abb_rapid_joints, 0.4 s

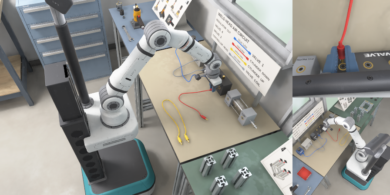R joints 3 31 101 1 37 -5, 644 -31 53, 21 0 -98, -1 100 0, 13. Torso joints 432. Base. Camera -8 -802 1059, 20 62 -76, 95 -32 -1
MoveAbsJ [3.2,30.5,100.9,1.1,36.6,-4.8], vmax, fine, tool0;
g_MoveTo 12.7;
Set_torso [431.9];
Set_base [0.0,0.0,0.0];

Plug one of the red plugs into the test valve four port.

MoveAbsJ [3.2,33.1,96.3,1.3,38.9,-5.2], vmax, fine, tool0;
g_MoveTo 0.3;
